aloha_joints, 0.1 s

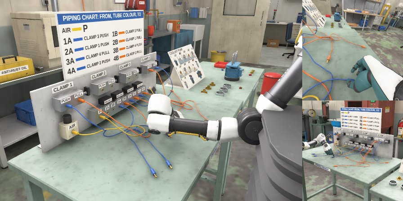R joints 23 -9 68 -52 -102 144, 468 -299 37, 33 -34 -88, -72 -69 -1, 13, tips 15 27 124, 15 67 125, 7 43 74, -10 40 66, -22 39 59. Torso joints 389. Base. Camera 268 563 528, 29 -88 -38, -95 -31 1
[0.399, -0.161, 1.186, -0.911, -1.788, 2.517, 0.14, 0.015, 0.027, 0.124, 0.015, 0.067, 0.125, 0.007, 0.043, 0.074, -0.010, 0.040, 0.066, -0.022, 0.039, 0.059, 0.389, 0.000, 0.000, 0.000]

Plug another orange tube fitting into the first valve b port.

[0.361, -0.137, 1.284, -0.912, -1.741, 2.384, 0.13, 0.015, 0.027, 0.124, 0.015, 0.067, 0.125, 0.007, 0.043, 0.074, -0.010, 0.040, 0.066, -0.021, 0.039, 0.059, 0.389, 0.000, 0.000, 0.000]
